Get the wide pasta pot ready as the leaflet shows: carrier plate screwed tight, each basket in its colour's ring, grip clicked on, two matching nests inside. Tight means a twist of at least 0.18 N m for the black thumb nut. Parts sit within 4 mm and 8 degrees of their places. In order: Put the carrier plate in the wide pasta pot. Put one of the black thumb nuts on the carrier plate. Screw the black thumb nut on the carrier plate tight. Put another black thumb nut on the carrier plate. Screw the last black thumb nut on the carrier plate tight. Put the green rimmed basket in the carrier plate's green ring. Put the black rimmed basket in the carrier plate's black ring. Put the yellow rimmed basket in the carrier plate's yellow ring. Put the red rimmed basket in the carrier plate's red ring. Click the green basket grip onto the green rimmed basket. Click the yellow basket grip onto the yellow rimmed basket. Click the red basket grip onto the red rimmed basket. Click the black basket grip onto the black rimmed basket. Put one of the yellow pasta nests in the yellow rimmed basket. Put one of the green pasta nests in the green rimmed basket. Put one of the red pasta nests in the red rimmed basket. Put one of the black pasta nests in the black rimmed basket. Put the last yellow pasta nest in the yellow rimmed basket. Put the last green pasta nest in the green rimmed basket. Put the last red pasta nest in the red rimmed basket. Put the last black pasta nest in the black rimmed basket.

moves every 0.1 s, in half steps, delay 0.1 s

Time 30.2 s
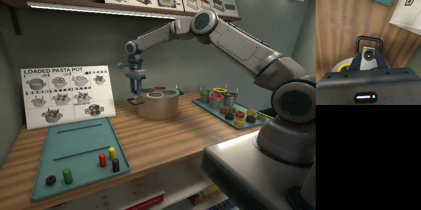C521 R472572462500600499414501551038e546491420

R500500500500386500500
R500500500498386501500
R500500500498386501500
R500500500501394502500
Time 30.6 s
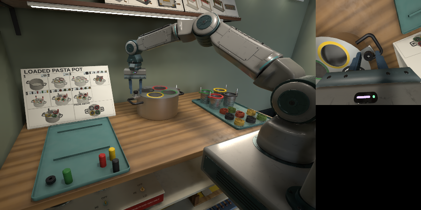C521 R472572462501600499404501473038e549494423

R500498500501432502500
R502500499500474500500
R500500500
hold
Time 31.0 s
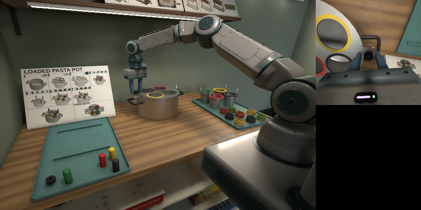C521 R472572462500600500423500437038e550494424

R500500500500500500494
hold
hold
R500500500500500500494
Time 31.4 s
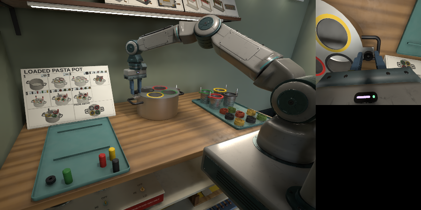C521 R472572462501600500423500437032e550494424

hold
R500500500500500500494
hold
hold
